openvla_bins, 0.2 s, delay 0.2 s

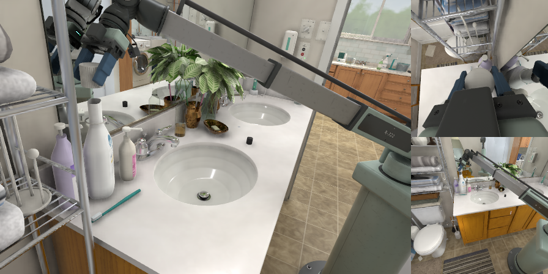R -275 -143 585, -33 92 -21, -91 -26 32, 55. Camera 480, 11 -90 -43

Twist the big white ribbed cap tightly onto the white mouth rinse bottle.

127 140 132 128 128 128 123
